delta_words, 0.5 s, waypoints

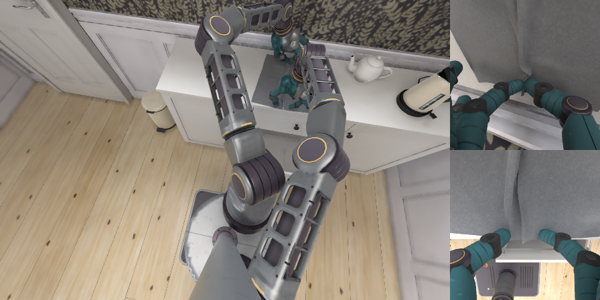R 334 850 612, 2 100 9, 98 0 -19, 53, tips 0 -42 232, 37 164 207, 0 39 235, -37 164 207. L 397 841 944, 42 90 16, -89 37 27, 0, tips 0 14 232, 37 -124 232, 0 -13 235, -37 -124 232. Camera 1740, 0 93 37, 100 0 0

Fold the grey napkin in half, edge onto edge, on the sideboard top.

R down 5 tipaway 0 close 27t500506500i500500500m500495499r500501500 L right 0t500477489i500500500m500534483r500500500
